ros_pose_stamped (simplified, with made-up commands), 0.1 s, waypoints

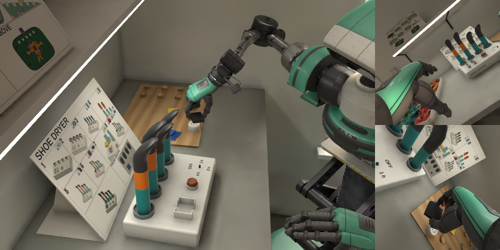R 434 -379 127, -6 -18 -98, 96 -29 0, 21, tips 15 22 124, 15 72 125, 6 44 63, -10 42 56, -22 41 51. L 553 245 202, 41 -46 -79, -52 59 -62, 96, tips 15 12 123, 21 -106 124, 4 -106 125, -13 -107 122, -28 -104 102. Base. Camera 1035 565 806, -43 -72 -54, -86 51 1
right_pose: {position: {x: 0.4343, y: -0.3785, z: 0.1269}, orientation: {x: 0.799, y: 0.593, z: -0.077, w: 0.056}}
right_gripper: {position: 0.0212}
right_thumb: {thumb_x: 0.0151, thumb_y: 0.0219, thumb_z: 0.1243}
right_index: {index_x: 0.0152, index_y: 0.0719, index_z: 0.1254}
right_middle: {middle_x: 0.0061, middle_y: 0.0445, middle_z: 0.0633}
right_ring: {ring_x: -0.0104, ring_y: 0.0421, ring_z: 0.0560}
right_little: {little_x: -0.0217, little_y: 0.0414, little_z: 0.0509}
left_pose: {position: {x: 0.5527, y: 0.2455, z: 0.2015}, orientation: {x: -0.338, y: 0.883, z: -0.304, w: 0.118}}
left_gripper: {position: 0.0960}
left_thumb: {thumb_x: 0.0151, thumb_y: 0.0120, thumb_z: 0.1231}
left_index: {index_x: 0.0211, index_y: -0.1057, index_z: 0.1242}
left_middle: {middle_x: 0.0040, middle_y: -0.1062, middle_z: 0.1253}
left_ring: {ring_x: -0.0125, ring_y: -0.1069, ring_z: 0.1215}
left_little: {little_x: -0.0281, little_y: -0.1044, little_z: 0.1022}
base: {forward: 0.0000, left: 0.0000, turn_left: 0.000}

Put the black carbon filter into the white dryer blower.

right_pose: {position: {x: 0.4644, y: -0.2685, z: 0.1369}, orientation: {x: 0.847, y: 0.524, z: -0.081, w: 0.049}}
right_gripper: {position: 0.0066}
right_thumb: {thumb_x: 0.0156, thumb_y: 0.0330, thumb_z: 0.1223}
right_index: {index_x: 0.0158, index_y: 0.0605, index_z: 0.1233}
right_middle: {middle_x: 0.0061, middle_y: 0.0445, middle_z: 0.0632}
right_ring: {ring_x: -0.0097, ring_y: 0.0415, ring_z: 0.0564}
right_little: {little_x: -0.0212, little_y: 0.0414, little_z: 0.0508}
left_pose: {position: {x: 0.5523, y: 0.2455, z: 0.2008}, orientation: {x: -0.338, y: 0.883, z: -0.304, w: 0.117}}
base: {forward: 0.0001, left: -0.0004, turn_left: 0.000}
